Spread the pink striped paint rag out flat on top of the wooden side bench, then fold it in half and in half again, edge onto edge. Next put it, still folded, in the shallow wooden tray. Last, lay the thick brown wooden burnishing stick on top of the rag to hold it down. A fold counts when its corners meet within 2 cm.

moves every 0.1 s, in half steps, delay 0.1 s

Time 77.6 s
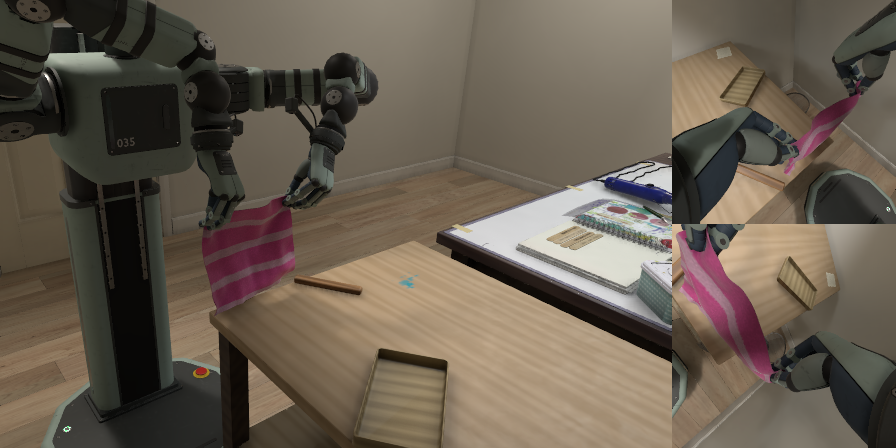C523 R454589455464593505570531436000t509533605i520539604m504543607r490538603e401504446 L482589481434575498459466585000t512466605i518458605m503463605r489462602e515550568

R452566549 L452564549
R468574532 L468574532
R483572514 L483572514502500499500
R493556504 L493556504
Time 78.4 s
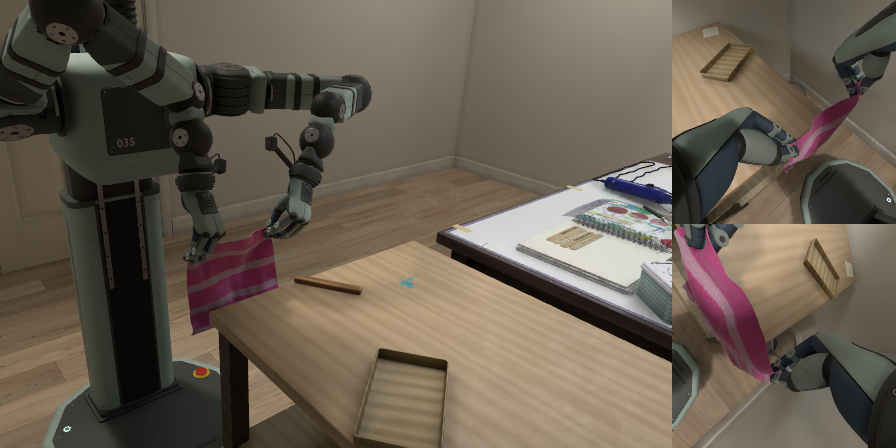C523 R445609464464593505570531436000t509533605i520539604m504543607r490538603e410511447 L473609491434575499459466584000t512466605i518458605m502463605r489462602e512556578

hold
hold
R499500498500502500500
R499500498
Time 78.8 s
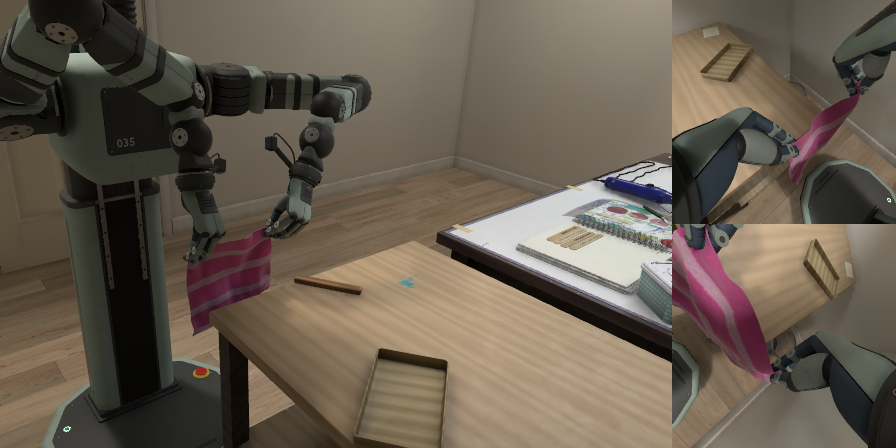C523 R445609464464593505570531436000t509533605i520539604m504543607r490538603e410510447 L473609491434575498459466584000t512466605i518458605m502463605r489462602e512556578

hold
hold
R497498499
hold
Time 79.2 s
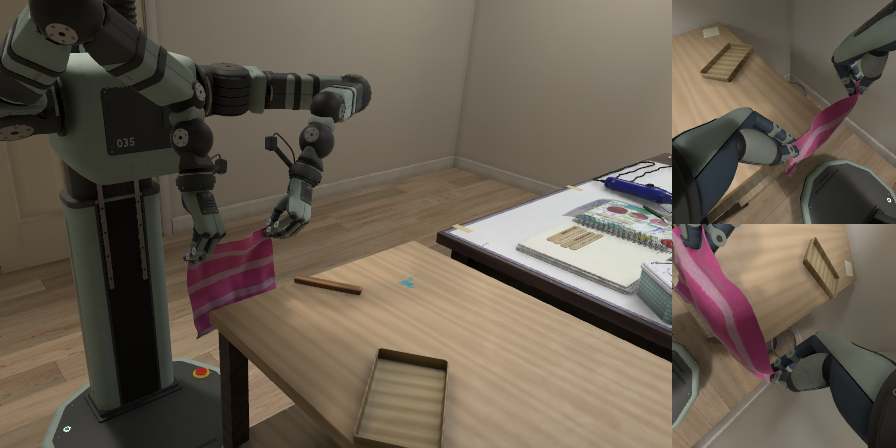C523 R446609464464593506570531435000t509533605i520539604m504543607r490538603e410511447 L473608491434575498459466584000t512466605i518458605m502463605r489462602e512556578

hold
hold
hold
hold
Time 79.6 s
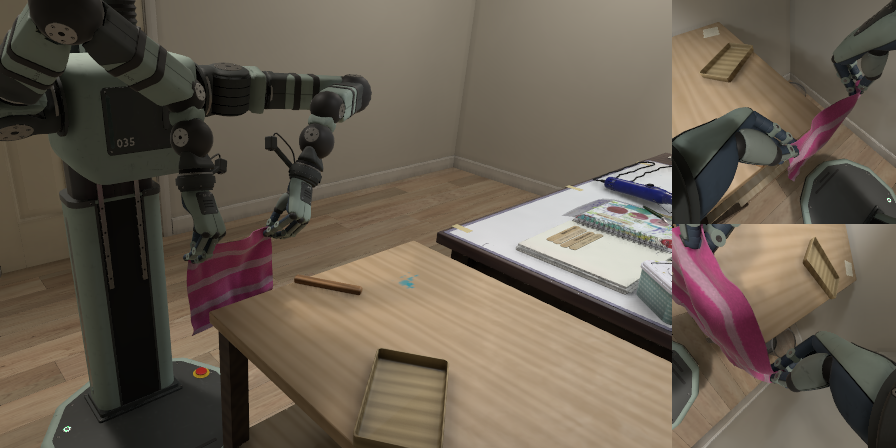C523 R446609464464593506570531435000t509533605i520539604m504543607r490538603e410511447 L473608491434575498459466584000t512466605i518458605m502463605r489462602e512556578

hold
hold
hold
hold
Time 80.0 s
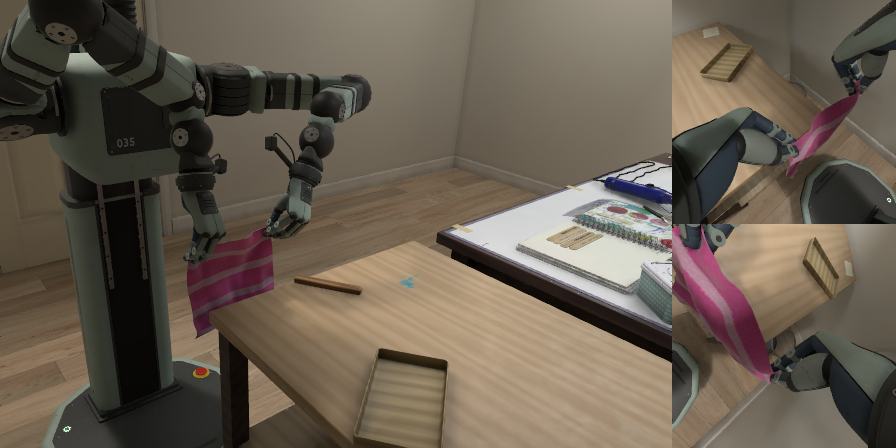C523 R446609464464593506570531435000t509533605i520539604m504543607r490538603e410511447 L473608491434575498459466584000t512466605i518458605m502463605r489462602e512556578

hold
hold
hold
R500528500 L502526499
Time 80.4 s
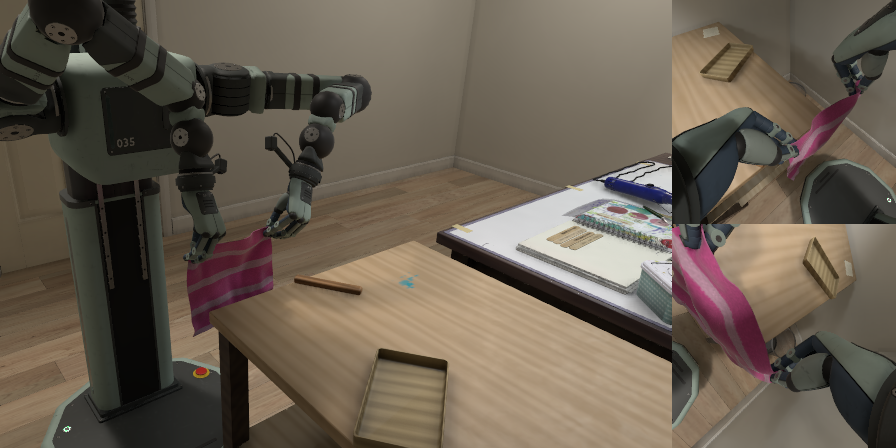C523 R446609464464593506570531435000t509533605i520539604m504543607r490538603e410511447 L473608491434575498459466584000t512466605i518458605m502463605r489462602e512556578

R505556497 L505552497
R516574488 L517568490
R527572475499500498500 L529570478499498498500
R540558461500502496500e519554482 L543556463499498494500
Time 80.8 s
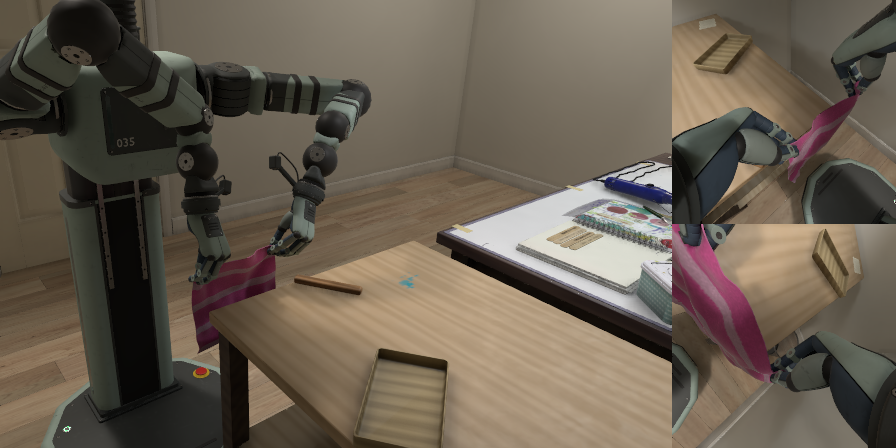C523 R449621462464593506570531435000t509533605i520539604m504543607r490538603e415517447 L476620489434575498459466584000t512466605i518458605m502463605r489462602e512559577

R552538447500502493500 L553534448499498491500e510522457
R559524438 L560520440501496490500e510522446
R561516437500502496500 L562514439499496491500e509514444
R560510440499504494500 L560508440499496491500
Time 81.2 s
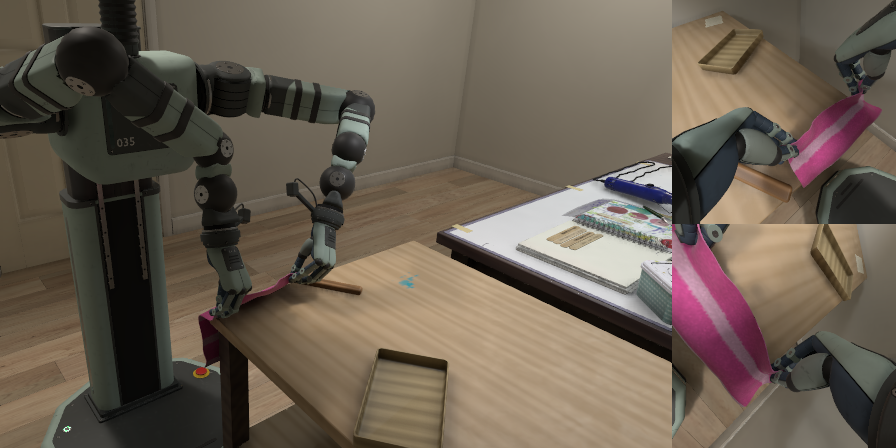C523 R460629450467594506570529435000t509533605i520539604m504543607r490538603e418527443 L488627477438578497455468584000t512466605i518458605m502463605r489462602e514563568

R559508443 L557506444499496491500
R556504442499502494500 L556504445499498491500
R556504442 L556504442499498491500
R556504445500502496500 L556502445499498491500
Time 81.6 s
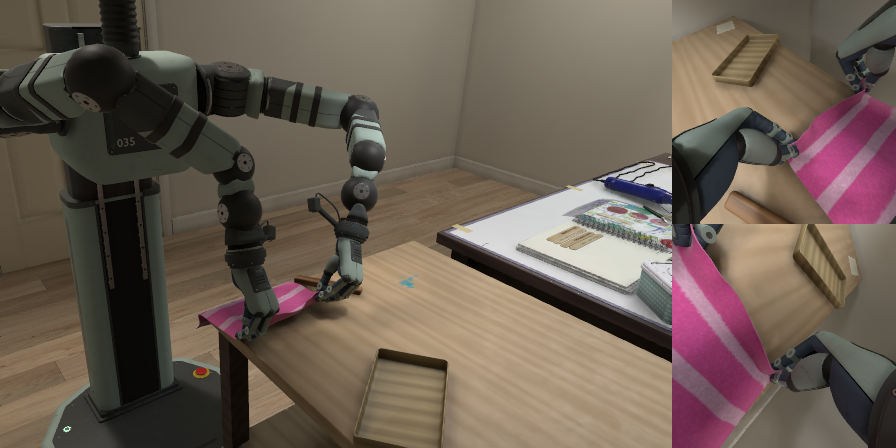C523 R473631438470595506569526433000t509533605i520539604m504543607r490538603e420532443 L501629465443582496452471583000t512466605i518458605m502463605r489462602e515564556

R554504450500502496500 L554502450499496491500
R552502454500502496500 L553500456e495502447
R549502460 L549500460500498496500e492508447
R544502465500500496500 L543502466e491504449
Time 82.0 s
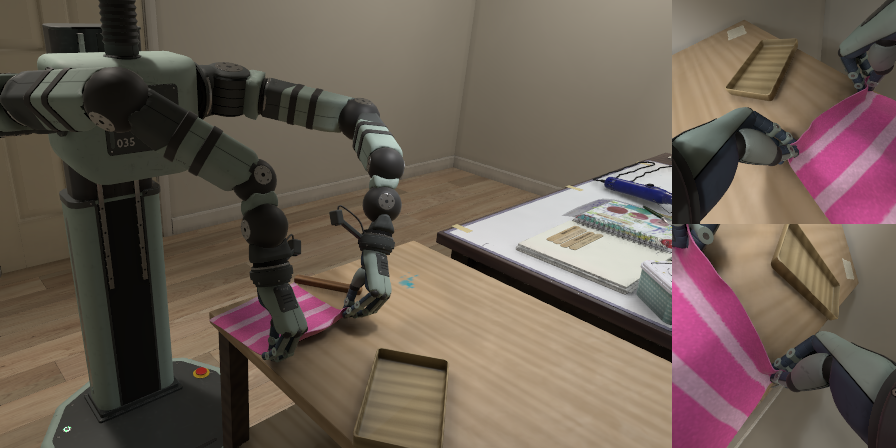C523 R486632427472596507569525432000t509533605i519539604m504543607r490538603e424540446 L513630454446584494449473582000t512466605i518458605m502463605r489462602e515564544

R537500472 L535502473500498496500
R520500483 L520498483
L506496494
R497498502
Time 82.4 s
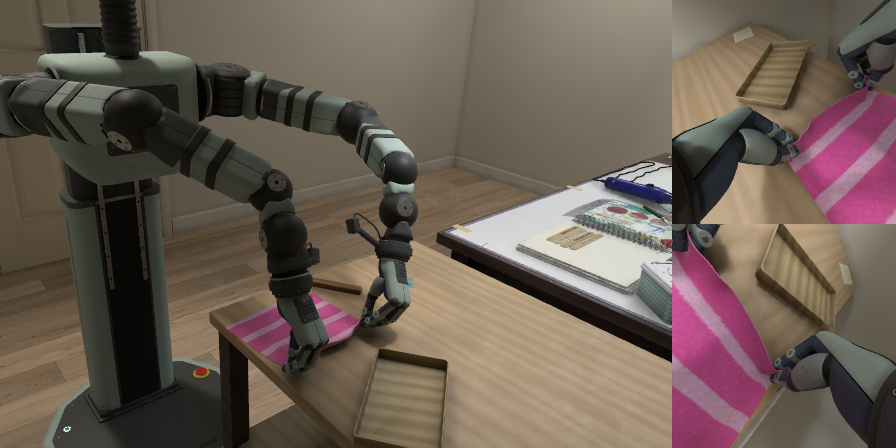C523 R493632422473596507569524432000t509533605i519539604m504543607r490538603e427548451 L520630449448585494448475582000t512466605i518458605m502463605r489462602e514564537

hold
hold
hold
R494498501 L497500502
L498500504
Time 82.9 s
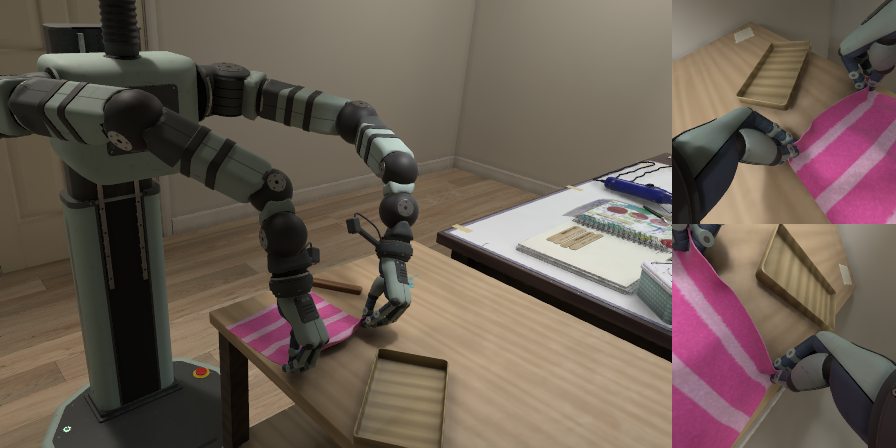C523 R493632422473596507569524432000t509533605i519539604m504543607r490538603e428548451 L520630449448585494448475582000t512466605i518458605m502463605r489462602e514564536

R494498501
hold
hold
hold
Re501518497
